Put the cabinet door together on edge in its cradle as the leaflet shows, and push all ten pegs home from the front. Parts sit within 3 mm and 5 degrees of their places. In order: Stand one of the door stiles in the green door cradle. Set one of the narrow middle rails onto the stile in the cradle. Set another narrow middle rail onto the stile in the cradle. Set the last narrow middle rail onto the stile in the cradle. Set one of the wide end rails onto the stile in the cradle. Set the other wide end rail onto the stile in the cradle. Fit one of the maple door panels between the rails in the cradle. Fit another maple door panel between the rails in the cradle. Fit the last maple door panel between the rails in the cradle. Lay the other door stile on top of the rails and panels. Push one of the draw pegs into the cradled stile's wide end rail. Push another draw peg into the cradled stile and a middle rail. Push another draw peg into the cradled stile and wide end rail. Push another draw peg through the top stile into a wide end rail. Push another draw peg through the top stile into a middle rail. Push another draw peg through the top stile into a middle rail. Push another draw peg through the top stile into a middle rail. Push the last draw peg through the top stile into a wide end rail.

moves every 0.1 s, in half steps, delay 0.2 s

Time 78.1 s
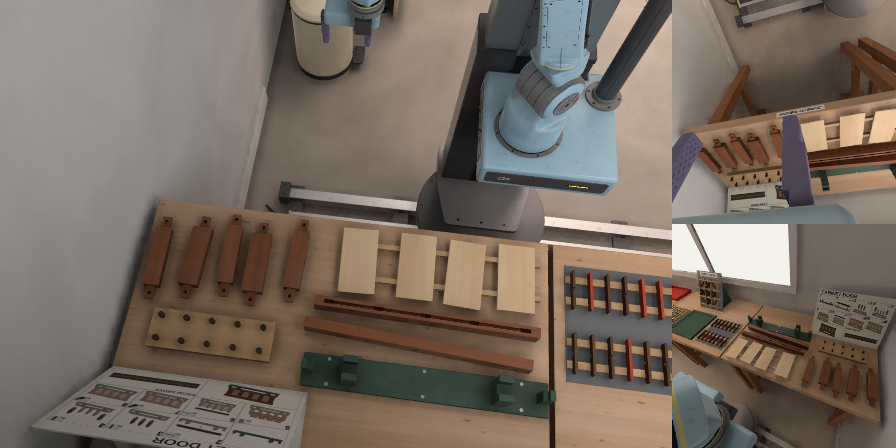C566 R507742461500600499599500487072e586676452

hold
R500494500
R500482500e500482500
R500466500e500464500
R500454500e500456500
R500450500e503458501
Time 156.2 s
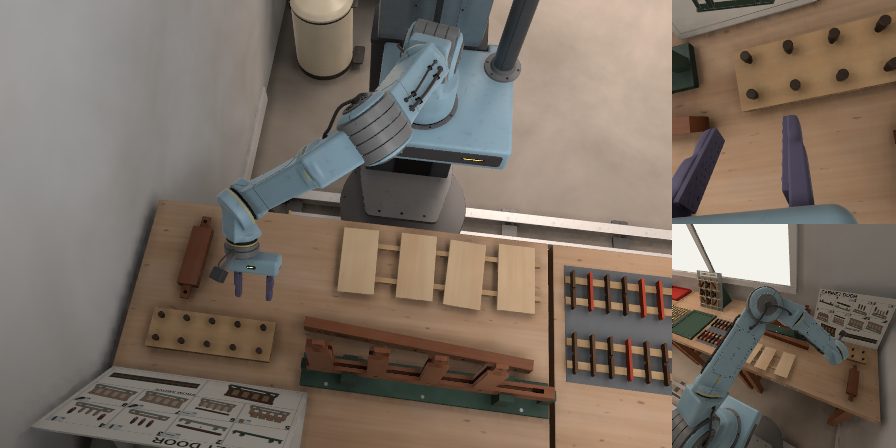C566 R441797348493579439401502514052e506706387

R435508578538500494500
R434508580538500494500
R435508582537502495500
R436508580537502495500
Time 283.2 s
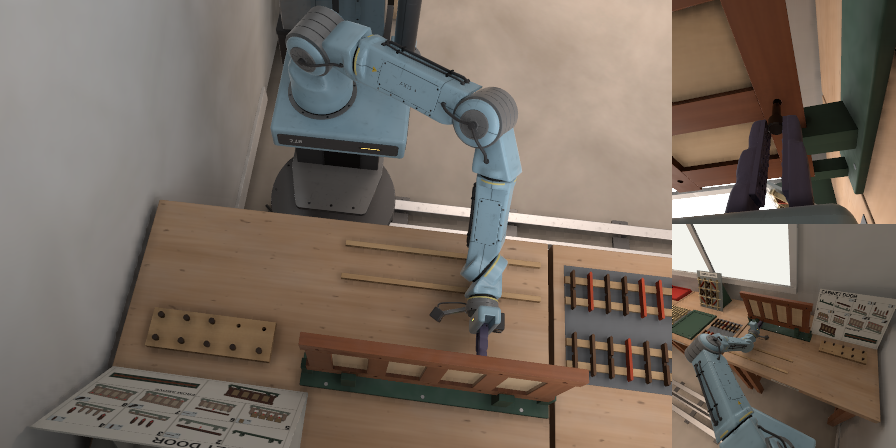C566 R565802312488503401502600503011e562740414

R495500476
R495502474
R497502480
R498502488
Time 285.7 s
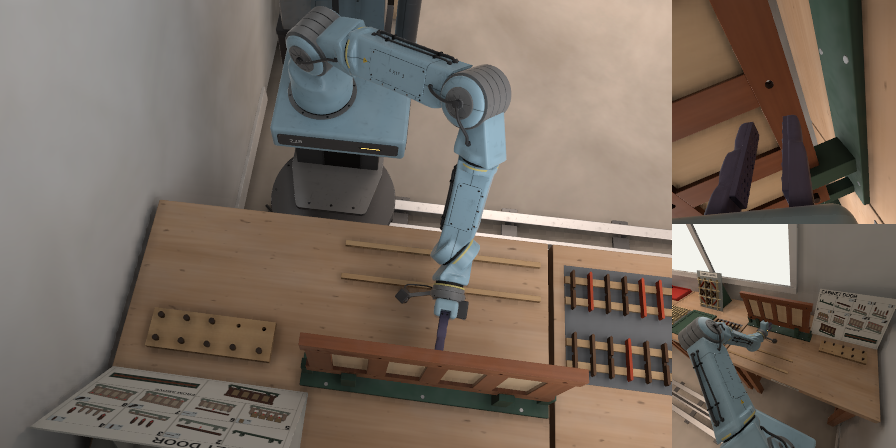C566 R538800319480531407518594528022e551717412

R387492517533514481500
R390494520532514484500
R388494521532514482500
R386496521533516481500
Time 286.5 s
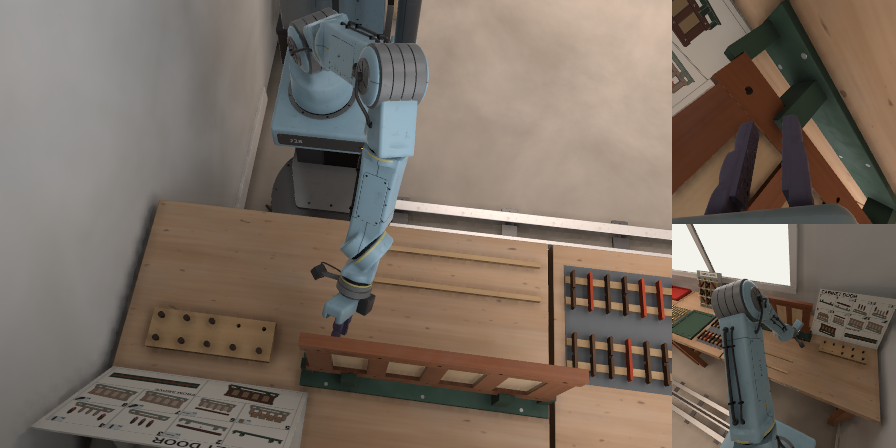C566 R490797327477576439550563560022e511692402

R390506520533514481500
R390508520532514482500e435508481
R391512522532514482500e440518477
R393514521532514482500e437526474
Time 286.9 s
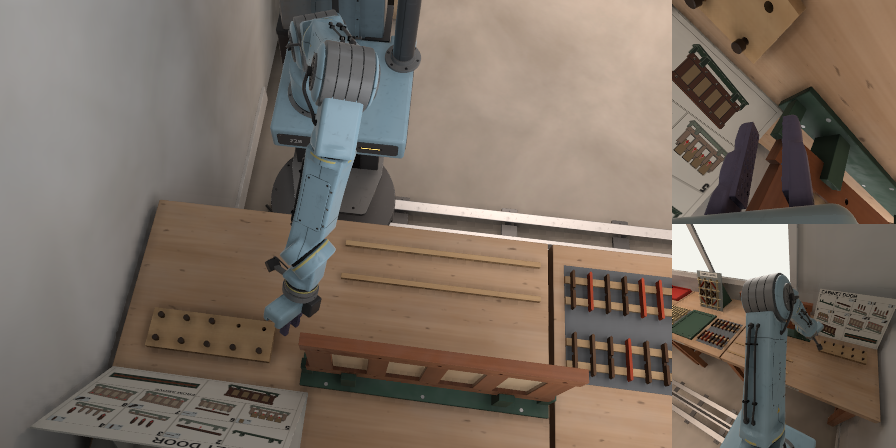C566 R465799331483591461563540566022e494691399

R391514522532516484500e432534472
R393514523532516482500e429540471
R401516522530514482500
R413520518527512486500
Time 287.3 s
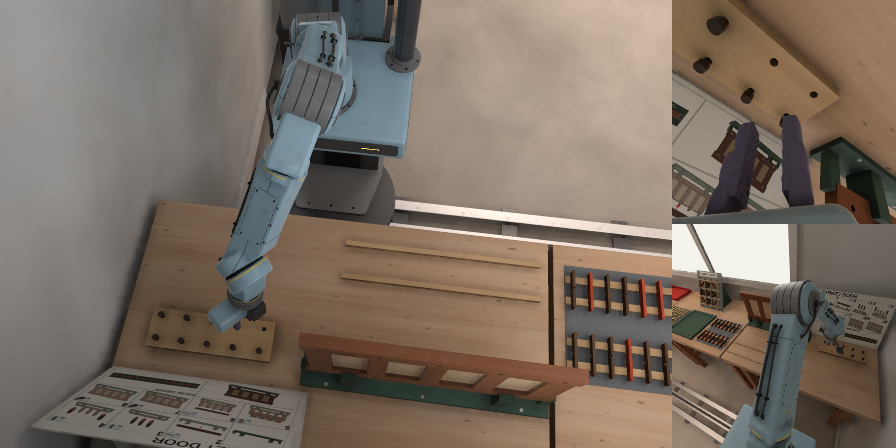C566 R442802335493599486574515565022e479698393

R440528512519508489500
R474532505
R493522503502500499500
hold
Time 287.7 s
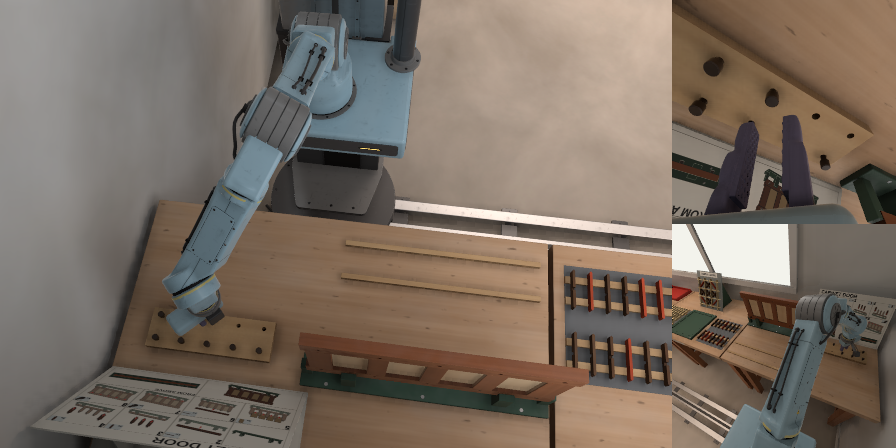C566 R428807338500600500578500562022e468707388

hold
hold
R502522499500502500500
R504540499501504497500
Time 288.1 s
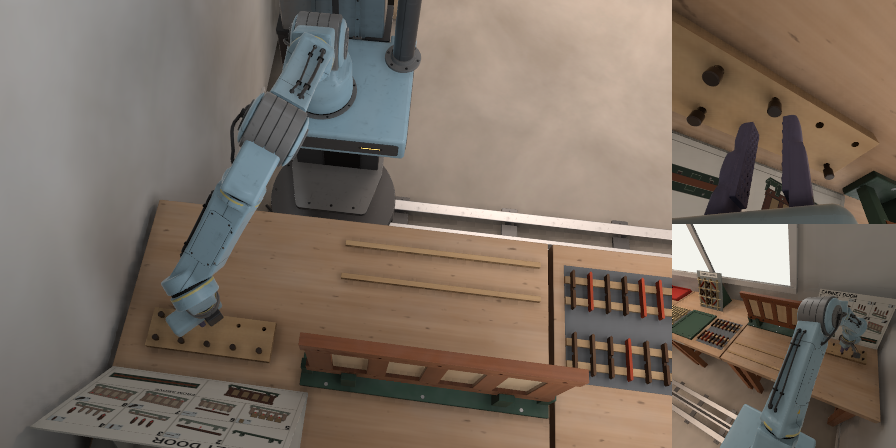C566 R428808338500600500578500562022e468708388

R499534498
R497514497
hold
R499500498
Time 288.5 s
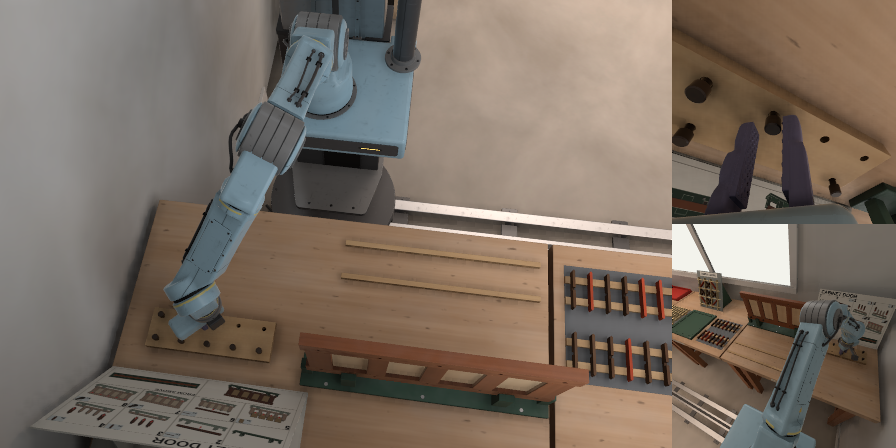C566 R428814337501600501579499561022e467712386

R499498498500500500479
R500500500
hold
hold
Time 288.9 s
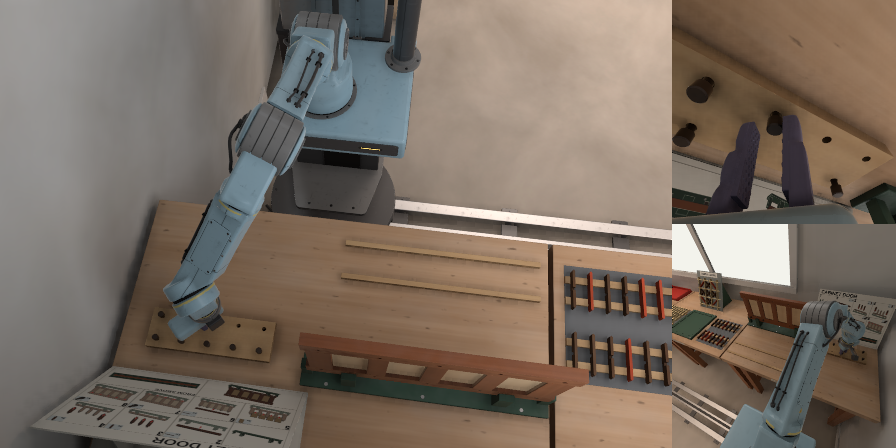C566 R428814337501600501579499561012e466712386

hold
hold
R500496500
R500476500
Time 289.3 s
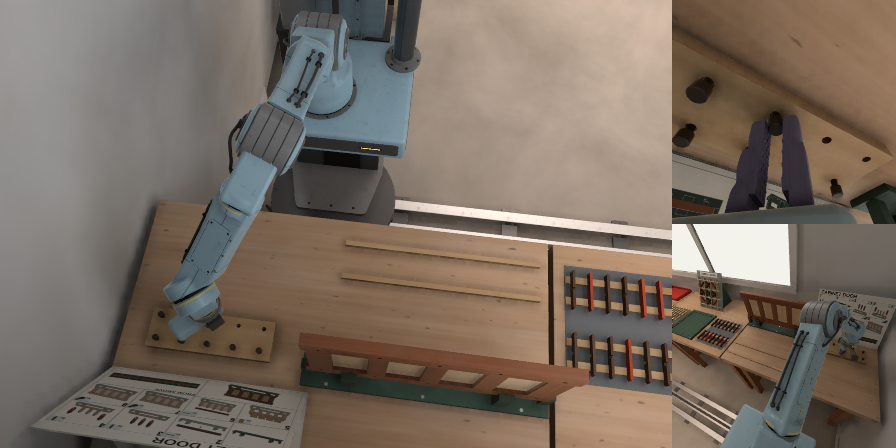C566 R428814337501600500579499561011e467712386

R500456500
R500452500
R499458498
R500476500
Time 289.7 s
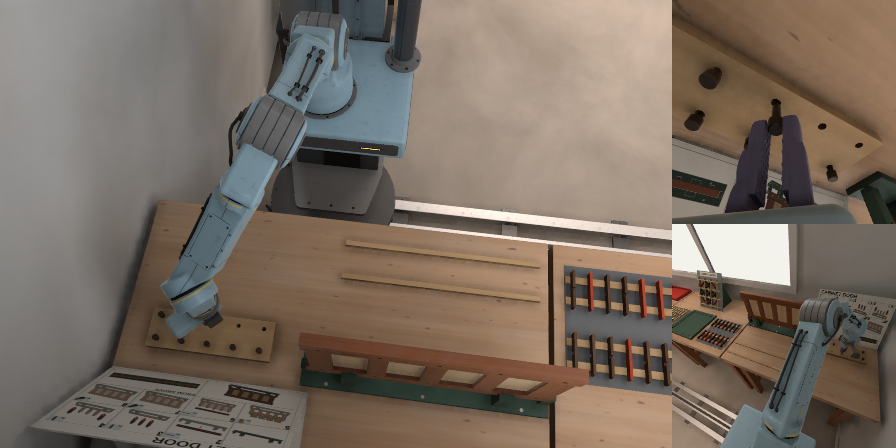C566 R428806337501600500579499561011e467707388

R498492501
hold
hold
R525500497492496507500
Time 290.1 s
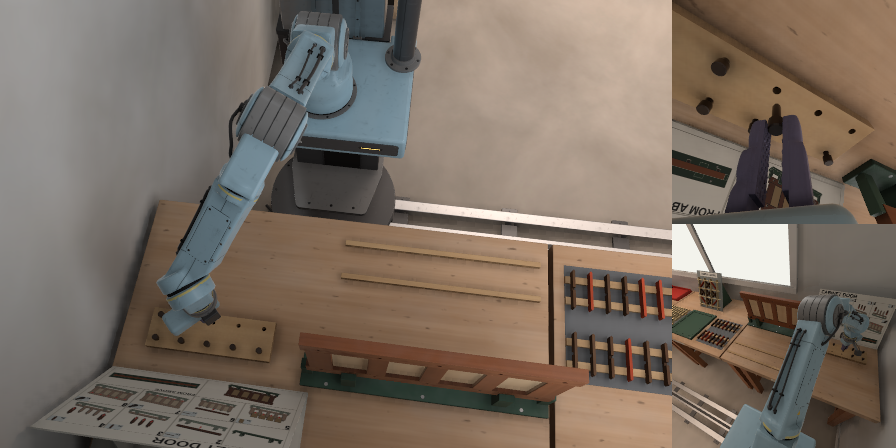C566 R428804337501600501579499561011e468706389

R548502493485494512500e552476508
R565500491481492518500
R570502489479490518500
R579500488475488520500
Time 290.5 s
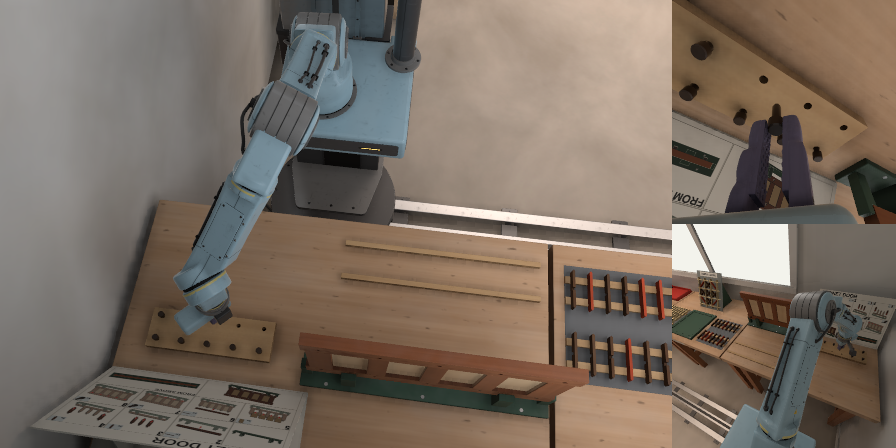C566 R436804336494599491577510563011e476702390

R585502487474486522500
R589502486472486523500
R587500487472486521500
R587500487472486521500
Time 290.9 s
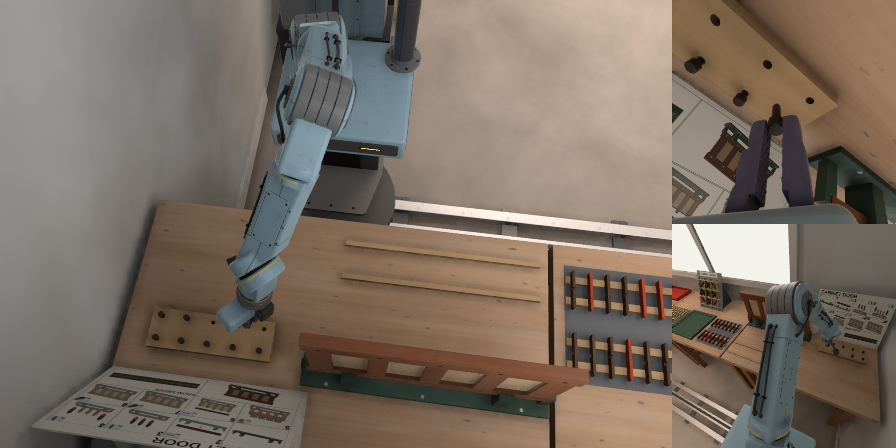C566 R454804333480594471567534566011e491696394

R589500486472486521500
R586500485472486521500
R584500486472486521500e572512509
R585498487471486519500e570518510
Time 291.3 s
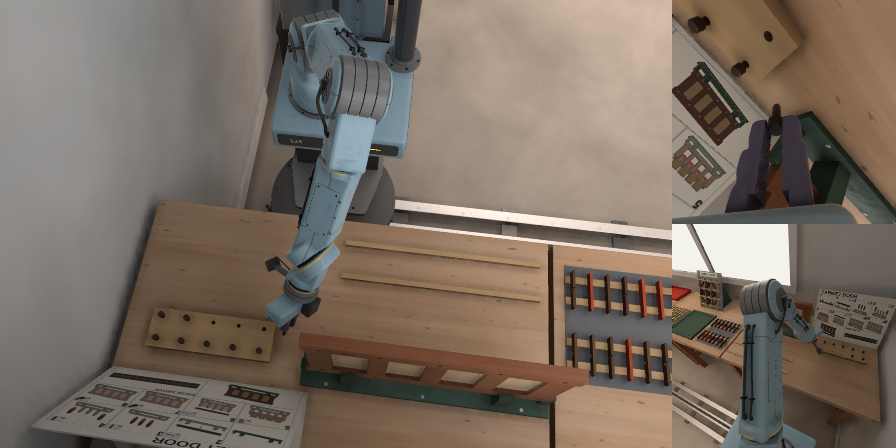C566 R473804331471581450553558562011e506696398

R587498487471486519500e577524512
R585498487471484519500e580532513
R587498487470484518500e580536515
R585498487470484516500e576540514
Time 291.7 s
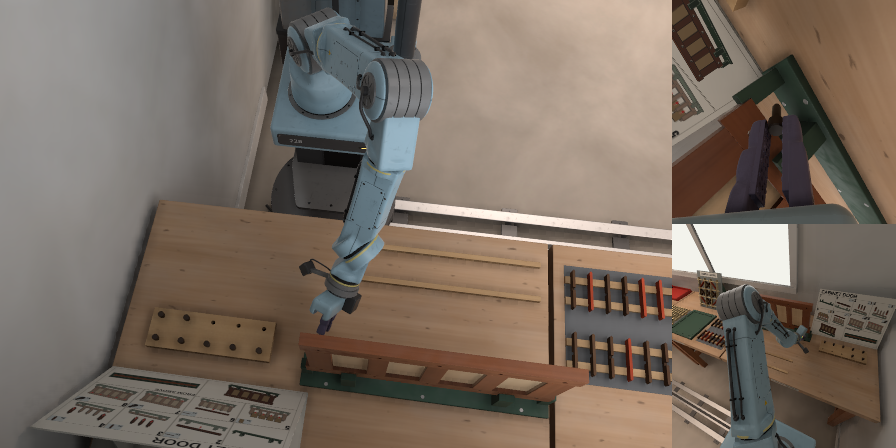C566 R492804329467564431538576552011e522700400

R583498488470484516500e574544515
R581498489470484516500
R579498490470482516500
R579498490470482516500
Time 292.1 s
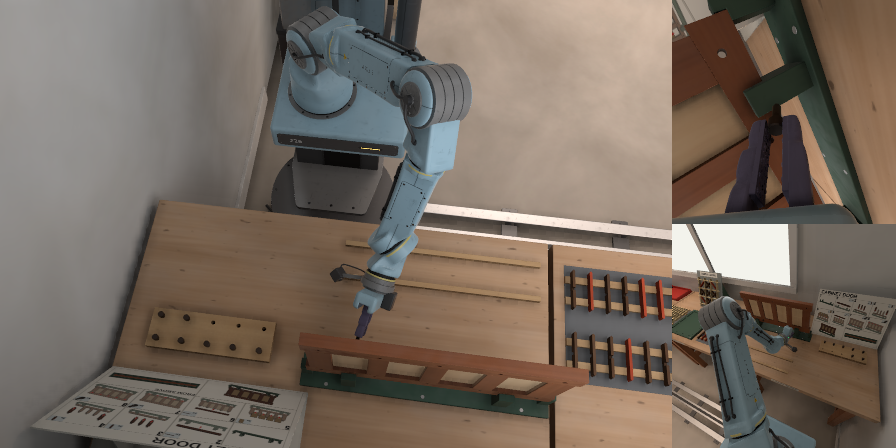C566 R510803326470543415523590537011e538710404

R579498490469482514500
R582496491469482514500
R579496490469482514500
R571498480473484512500e537560514
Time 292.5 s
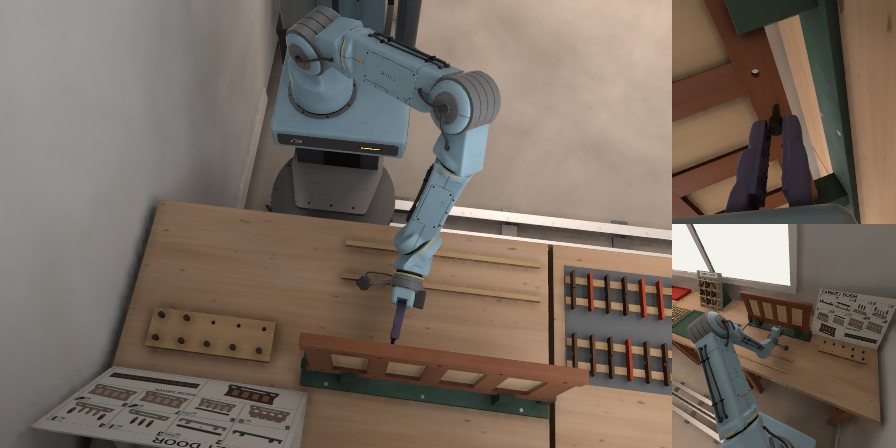C566 R527803325479519404509598518011e552722410

R561500469476486511500e522556502
R535500461484492508500
R512498463493496503500
R500500478
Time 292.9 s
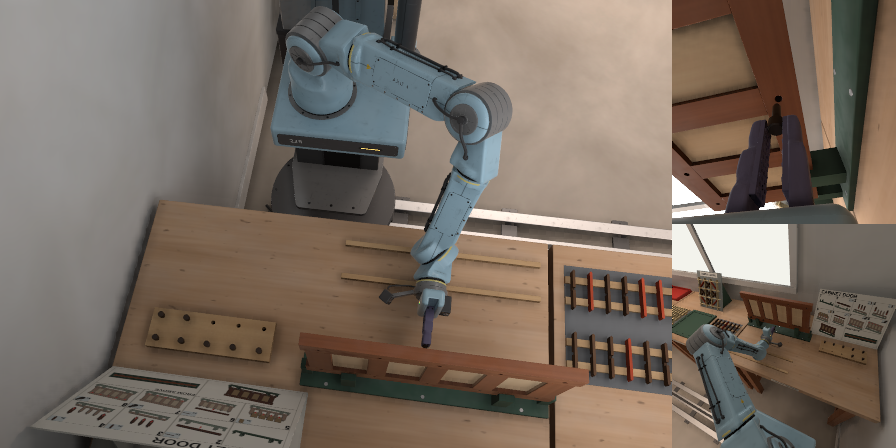C566 R540802318487500401500600500011e558734411

hold
hold
hold
R497500493502502499500
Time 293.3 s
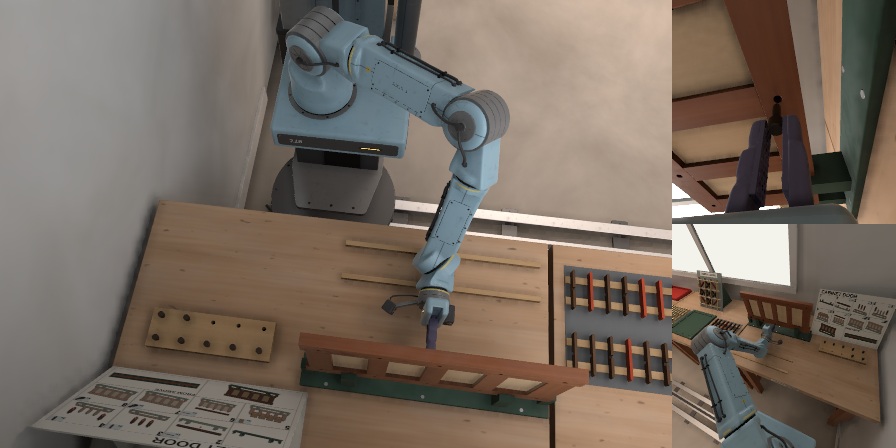C566 R540802316488500401500600500011e557735410

R497500486506504498500
R497500482
R498500484
R497500480
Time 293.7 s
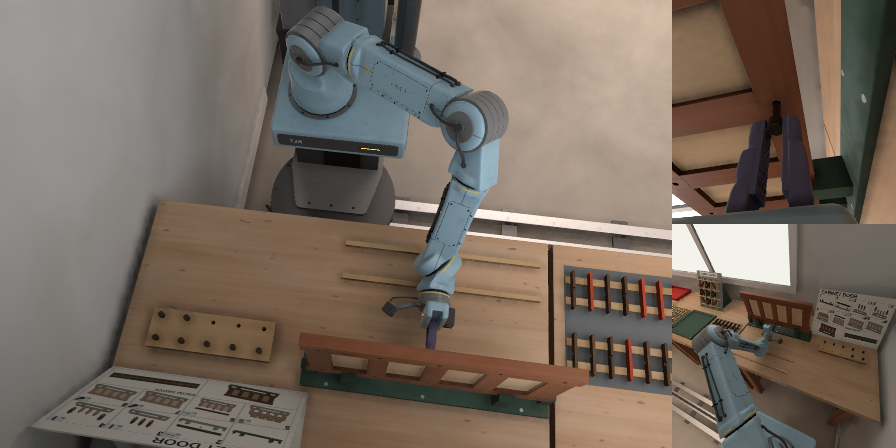C566 R540802314486503401501600503011e556734408

R495500476
R495500476
R497500482
R498500490
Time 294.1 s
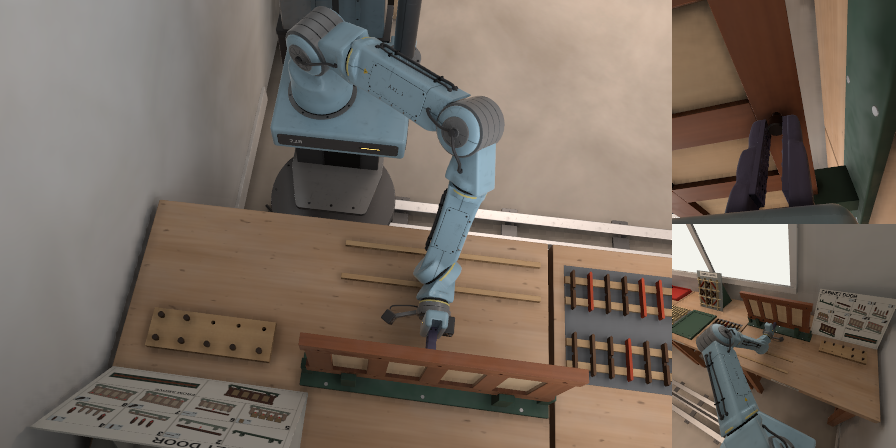C566 R539802309486503401501600503011e554735406

hold
hold
R498502494500500500515
R498502494500500500510
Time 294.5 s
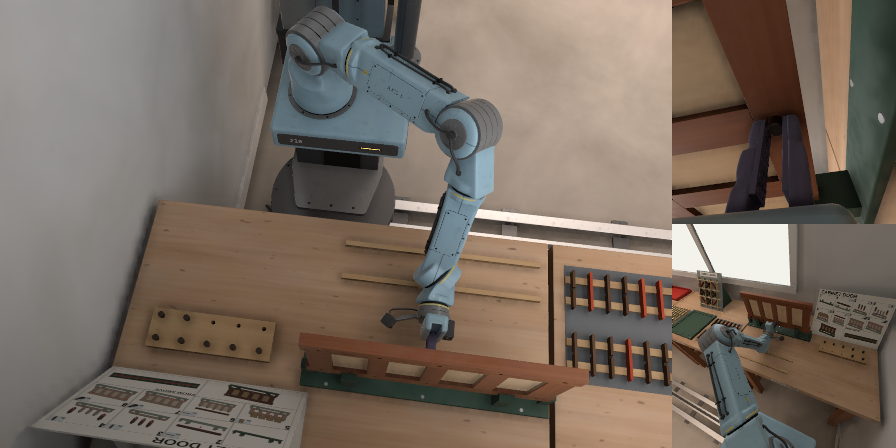C566 R539802308486503401501600502011e554736405

hold
hold
hold
hold
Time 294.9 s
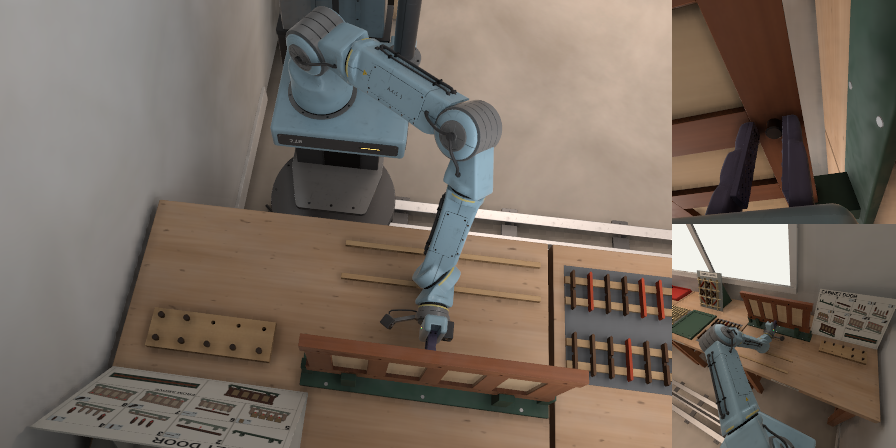C566 R539803308486502401501600502021e553736405

R501502497
R501504502
R502504512
R503500526502502499500
R495496549506504498500
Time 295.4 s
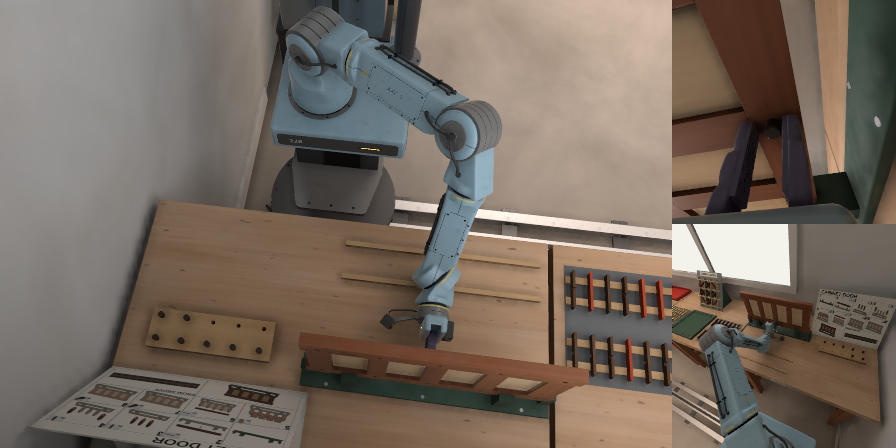C566 R539803309486502401501600502022e554736406

R477494560509506496500
R443490547516514492500
R415488525524520489500
R399486514527522488500e440424477
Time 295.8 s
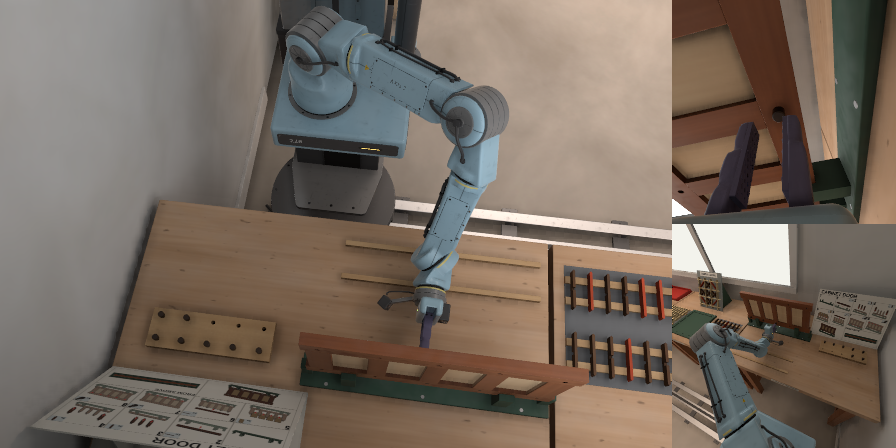C566 R533802319481510402505599509022e555728410

R399488514529522487500e434426478
R403490515529522487500e434432482
R404490517529522487500e432438483
R399490516529522485500
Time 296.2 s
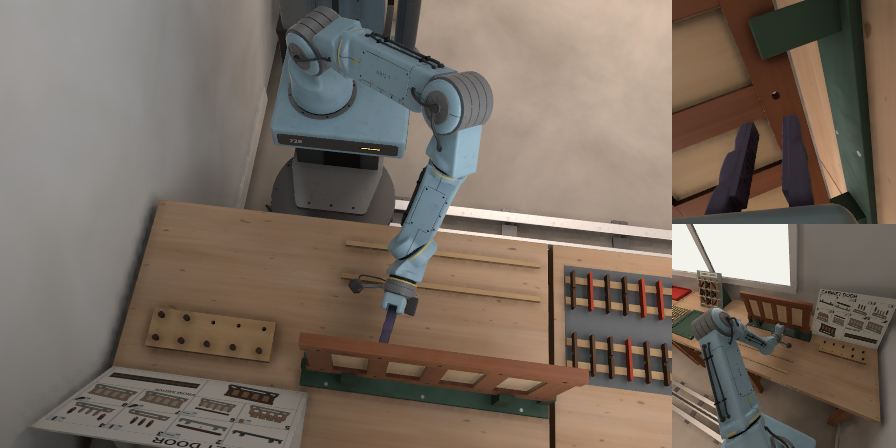C566 R512800322468532411517595528022e542713405

R400492518529520485500
R402494517529518485500
R402494517528518483500
R402496517528518483500
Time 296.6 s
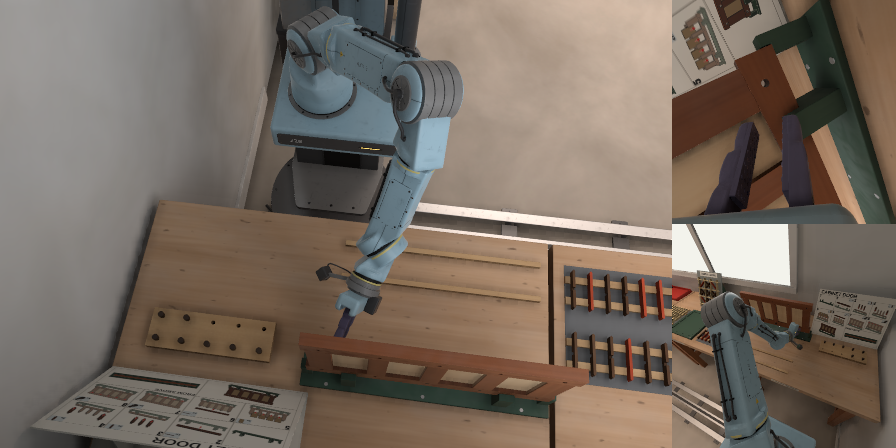C566 R491798326460553425531584544022e527701402

R404496519530518482500
R404498519529516481500
R404500519529516481500
R404502519526514479500
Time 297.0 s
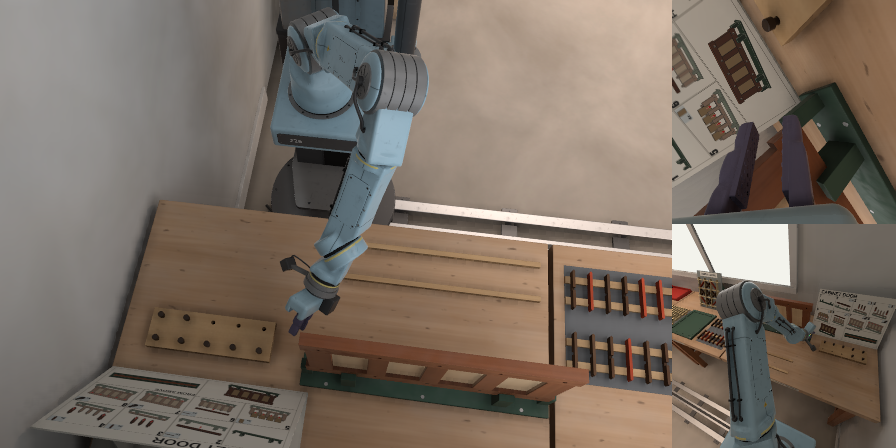C566 R470797329460573444548568555022e512695400

R411506518526512479500
R407508520528512477500e440512477
R409512519527510475500e433520476
R411512518526510473500e423522476
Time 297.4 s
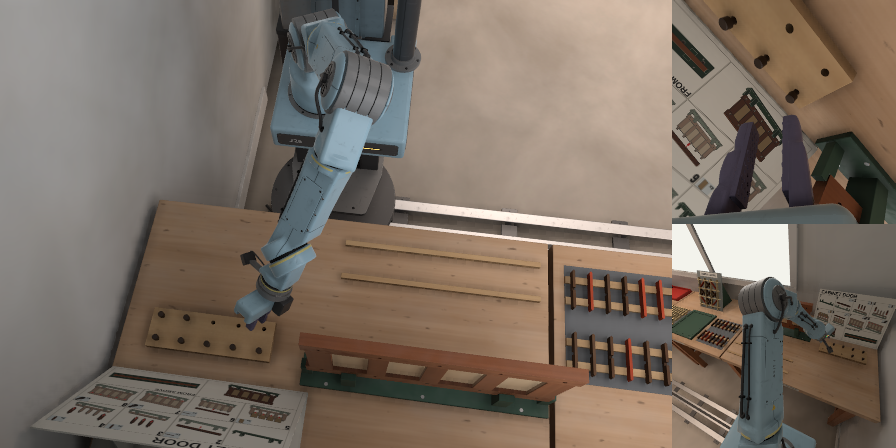C566 R449798333468588464562548562022e499695396

R411512518524510474500e418526475
R413512518524510474500
R413514518526508473500
R419516517524508474500
